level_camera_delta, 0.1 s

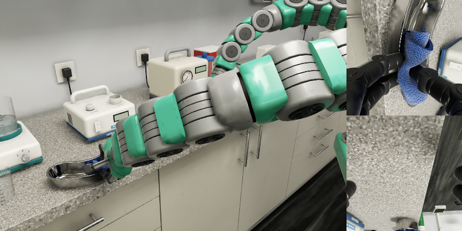R 103 416 932, -38 86 -33, 65 -1 -76, 110, tips 0 -64 145, 12 63 147, -12 63 146. L -182 411 605, -46 65 61, -39 -76 52, 2, tips 0 13 145, 12 -7 147, -12 -7 148. Camera 473, -1 41 91, 100 2 0

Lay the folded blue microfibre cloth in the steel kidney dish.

Rt500500500m500500500 L500501500500500500498t500487493i500509495m500509494
